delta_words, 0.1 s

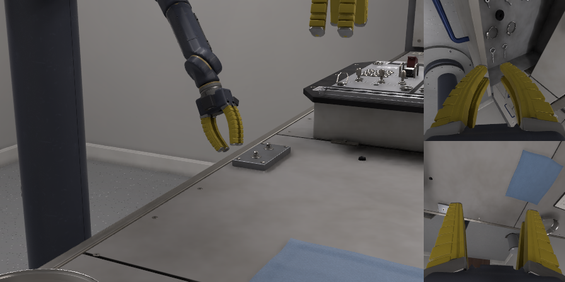R 151 73 735, 0 100 0, -33 0 -94, 110. L 47 467 1595, 30 84 -44, 81 -47 -34, 24. Camera 1103, 0 27 96, 100 0 0

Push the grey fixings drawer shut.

R right 0 tipaway 0 L left 19 down 4 away 1 tipnear 3 ccw 2 tipright 2 close 1
